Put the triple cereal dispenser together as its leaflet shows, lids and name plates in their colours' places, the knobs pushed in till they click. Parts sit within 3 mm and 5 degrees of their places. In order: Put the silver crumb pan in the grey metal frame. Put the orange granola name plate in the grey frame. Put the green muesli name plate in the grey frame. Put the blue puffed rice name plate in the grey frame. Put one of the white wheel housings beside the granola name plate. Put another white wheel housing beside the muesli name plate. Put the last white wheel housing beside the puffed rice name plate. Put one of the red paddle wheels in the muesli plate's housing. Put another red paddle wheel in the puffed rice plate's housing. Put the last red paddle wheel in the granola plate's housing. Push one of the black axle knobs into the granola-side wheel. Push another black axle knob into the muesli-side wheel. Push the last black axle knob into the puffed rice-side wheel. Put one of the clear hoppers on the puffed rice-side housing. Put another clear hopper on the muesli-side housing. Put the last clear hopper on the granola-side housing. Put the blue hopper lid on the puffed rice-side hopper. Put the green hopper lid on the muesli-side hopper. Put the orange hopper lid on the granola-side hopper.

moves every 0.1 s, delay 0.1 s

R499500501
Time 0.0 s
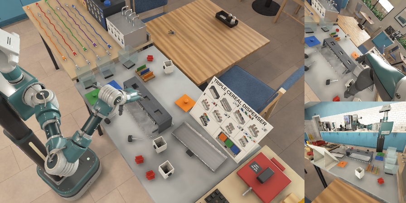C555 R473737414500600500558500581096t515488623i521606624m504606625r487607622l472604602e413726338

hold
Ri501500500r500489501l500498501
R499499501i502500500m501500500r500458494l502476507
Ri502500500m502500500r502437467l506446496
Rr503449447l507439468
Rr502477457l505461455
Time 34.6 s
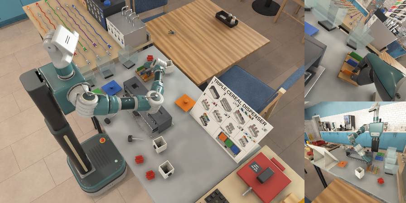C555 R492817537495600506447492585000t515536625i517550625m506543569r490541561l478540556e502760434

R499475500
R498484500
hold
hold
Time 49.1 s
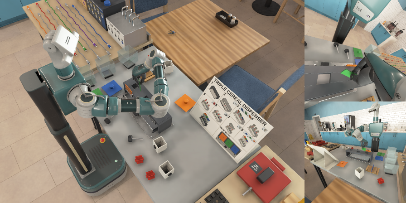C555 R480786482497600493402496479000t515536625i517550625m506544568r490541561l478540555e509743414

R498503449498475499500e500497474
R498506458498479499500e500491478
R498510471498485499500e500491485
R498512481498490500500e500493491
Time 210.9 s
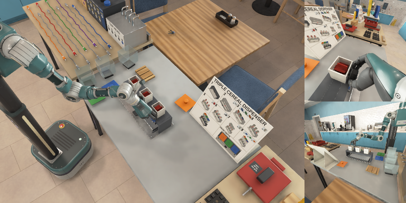C555 R500794438536590525560498420042t515517625i524574626m506574626r490542556l478541551e388773460

Rt500497500i500504500r500499504l500499504
Rl501498504
Rr500498503l501499504
R498497499r500498503
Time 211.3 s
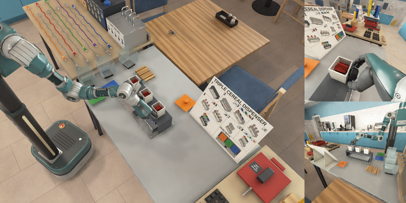C555 R500794438536590525560498420053t515513625i524581626m506580626r490541561l478539556e388773460

R495489497r500499503
R491479496t500503500i500497500m500497500r500501503
R489465499t500508500i500492500m500491500l500500501
R489457508499499501500t500512500i500488500m500488500
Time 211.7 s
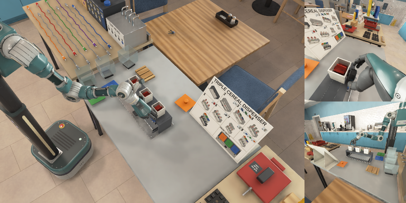C555 R498789437536590525560498420050t515514625i524579626m506579626r490540565l479539559e388773460

R488465531498497503500t501505499i499497499m500497499e507496510
R486481553497496505500t502519496i499491498m500492497r500500498l500501498e500498519
R484495567496495506500t500502500i500497500m500498500r499500500l500501500
R484499570496495506500t500508498i500494499m500495499r500500499l500500499e495500521
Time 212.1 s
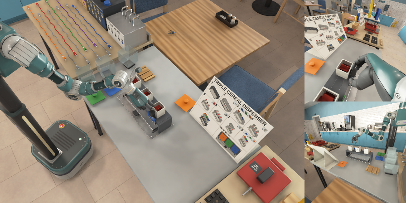C555 R493778451531592523563499422024t516529623i523569625m506569624r490540565l478539559e388773467

R484502570496495506500t502519494i499488497m500489497r500500498l501500498e496500513
R484503569496495506500t500496501i500501500m500501501r500500501l501500501e500499504
R484503569496495506500e504497504
R483503568496495506500l500500502e508495507
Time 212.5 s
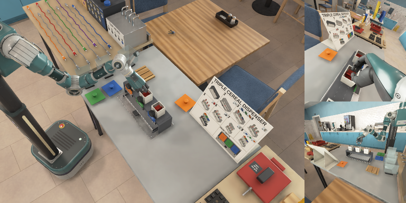C555 R487778476523595520567499426006t517540621i523560623m506561623r490540564l479539558e387773471

R484503569496495505500e507493519
R484504569496494505500
R483504570496494505500
R483503569496495505500
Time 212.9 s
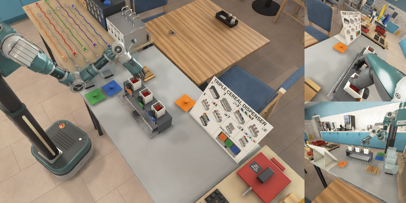C555 R480780507514598514573499432028t515525624i524568625m506568625r490540566l479539560e389769482

R483502569495495505500
R484503569495495505500
R484504569495495505500
R484505568496495505500
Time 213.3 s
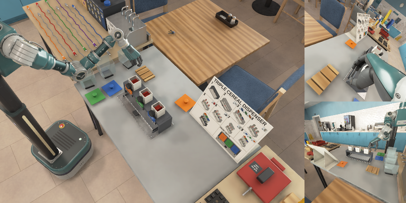C555 R473782534506600507577500437028t515525624i524568625m506568625r490540566l479539560e389761498

R484507564496495504500
R485510557496496504500
R489513541497497503500
R493513525
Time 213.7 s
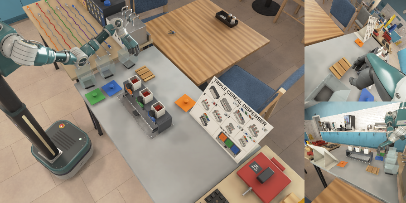C555 R467786559500600501581501442028t515525624i524568625m506568625r490540566l479539560e390749512

R496512510500499500500
R498508503
R499504500
hold
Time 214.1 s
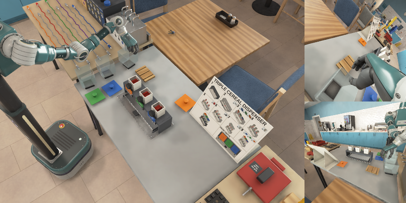C555 R466790563499600500582500442028t515525624i524568625m506568625r490540566l479539560e391747513

hold
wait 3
R498500498
hold
hold
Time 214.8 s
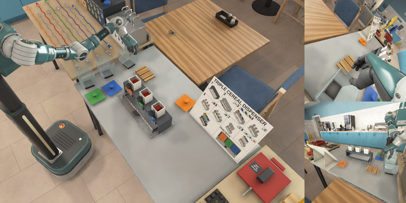C555 R466791563499600500582501442028t515525624i524568625m506568625r490540566l479539560e390747513

R498498500
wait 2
Rt500499500i500502501
Rt499491502i500511503m500506501r500499505l500499501
Rt499478502i499523502m500518502r499501525l502497513
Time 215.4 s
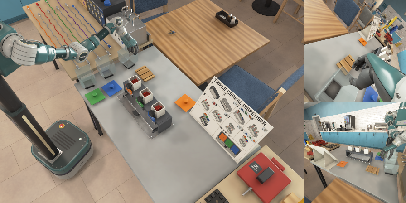C555 R466790563499600500582501442033t515523625i524572627m506570626r490540567l479539560e390747513

Rt500469500i498531499m499530501r498527550l499509538
Rt501472497i497523497m498525500r497557549l493542546
Ri498515497m498520498r499558528l491562529
Rr499541505l494553505
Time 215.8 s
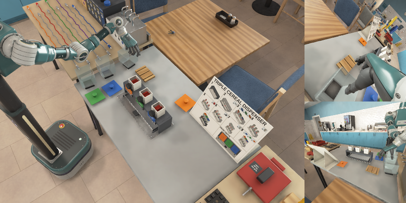C555 R466790563499600500582501442096t515490624i521601626m504601627r487588624l473575610e390747513

Rr500519498l499525494
Rl501511495
hold
Rl500503499
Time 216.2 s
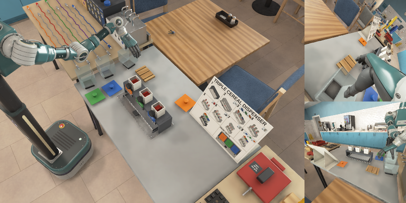C555 R466790563499600500582501442096t515488623i521606624m504606626r487607622l472604603e390747513

Rl500501500
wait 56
R499501499t500509501i500491501m500496499r500495500l500497502
R499502499t500515501i500485501m500490499r500489500l500493504
R499504499t500515501i500485501m500489500r500489500l500492504
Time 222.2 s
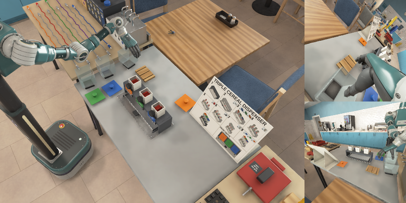C555 R466791563499600500582501442088t516496624i521597625m504601625r487601622l472601604e390747513

R498505499t499513500i500488500m500487500r500489500l501491504
R498512499t499513500i500487500m500487500r500489500l501491503
R499520499t500514500i500488500m500488500r500489500l500492502
R499526499t500513500i500488500m500488500r500489500l500490501
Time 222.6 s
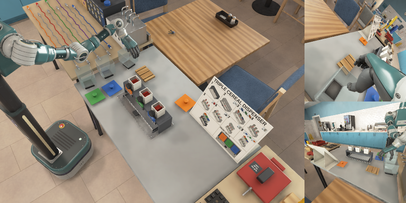C555 R466795563499600500582501443058t515511624i521582625m504587625r487589622l473591608e390748513

R499527499t500510500i500488500m500488500r500488500l500487501
R498524500t500508500i500495500m500488500r500488500l500487500
R498519500t500501500i500496500m500495500r500489500l500489500
R498510499t500502500i500498500m500495500r500494500l500496500
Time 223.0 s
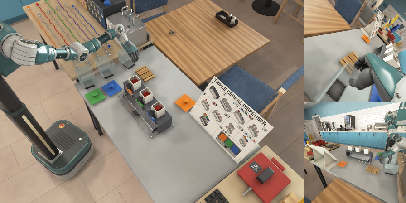C555 R466806563499600500582501442033t515523624i521570625m504571625r487572622l472574609e392747513

Rm500499500r500497500l500497500
Rt501506498i500496499m500498499
R498499499t500501500i500499500m500499500
Rt500504500i500498500r500494500l500494500
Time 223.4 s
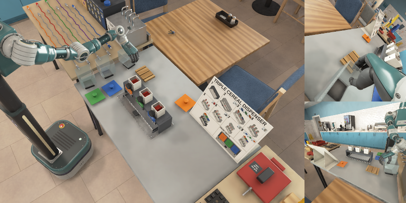C555 R466807563499600500582501442026t515527623i521567625m504569625r487569622l472571609e392747513

Rt500499501r500497500l500498500
Rt500504500i500496500m500496500r500494500l500495500
Rt500504500i500496500m500495500r500494500l500495500
Ri500495500m500495500
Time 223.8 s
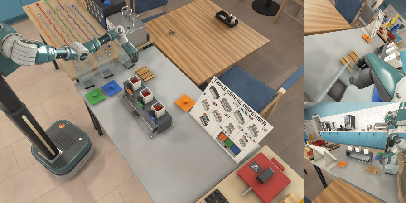C555 R466807563499600500582501442021t515529624i521564625m504566625r487563622l472565609e392747513

Rt500504500i500495500m500495500r500494500l500495500
Rt500504500i500495500m500495500r500494500l500495500
Rt500504500i500495500m500495500r500494500l500495500
Rt500504500i500495500m500495500r500494499l501495500
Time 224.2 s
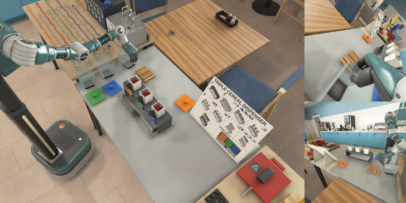C555 R466807563499600500582501442010t515534624i521558625m504560625r487555622l472559609e392747513

Rt500504500i500495500m500495500l501495500
Rt500504500i500499500m500495500l500495500
Rt499504500m500495500r500499500l500497500
Rt499500500i500499500m500497500r500499500l500498500
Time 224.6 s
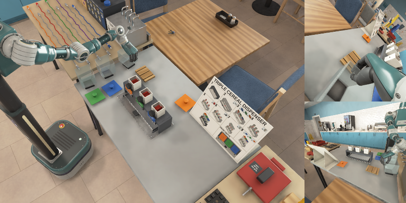C555 R466807563499600500582501442003t516537624i521555626m504555625r487551621l472553609e392747513

R499497499502499502500t500504499i500496499m500500499r500498500l500498500
R500494498504499505500t501508497i500493498m500500499
R501490497507499508500t501511496i500493497m500499499
R501487497509499510500
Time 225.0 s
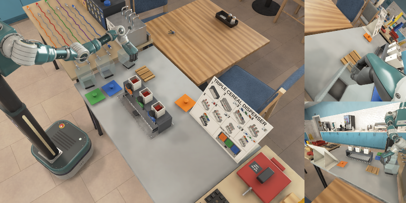C555 R466806563493600505582508443000t515539624i521554626m504553625r487550621l472551609e392748512

R501487497510499512500t501511496i499493497r501499499l500499500
R501487498510499512500i499493498
R501488499508499509500
R500491499506499506500m500498499
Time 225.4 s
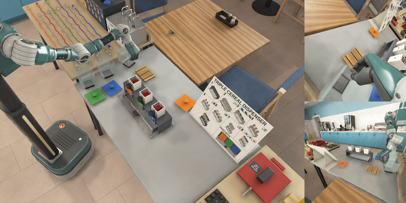C555 R466801563478596517580528447000t516539624i521554626m504553625r488550621l472550609e394748510

hold
R498497499501500502500
Rr499500500
hold
